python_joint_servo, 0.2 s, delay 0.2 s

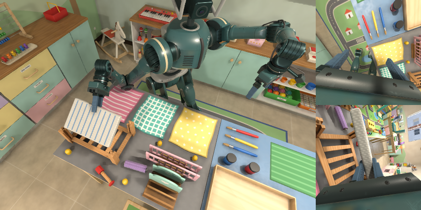R joints -29 20 104 138 -114 93 -87, 128 -594 224, 66 -55 -52, 29 -44 85, 23. L joints 115 15 -88 74 -69 104 -118, 478 45 320, 0 0 -100, 0 -100 0, 110. Torso joints 346. Base. Camera 620 -605 846, -48 35 -81, 55 84 4
right.servo_j([-0.499, 0.340, 1.810, 2.405, -1.989, 1.626, -1.511])
right.gripper.move(0.023)
left.servo_j([2.000, 0.267, -1.539, 1.297, -1.202, 1.815, -2.059])
left.gripper.move(0.110)
torso.move(0.346)
base.move(0.000, 0.000, 0.000)

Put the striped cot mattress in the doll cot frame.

right.servo_j([-0.483, 0.289, 1.827, 2.405, -1.979, 1.596, -1.571])
right.gripper.move(0.000)
left.servo_j([2.000, 0.267, -1.539, 1.298, -1.202, 1.814, -2.058])
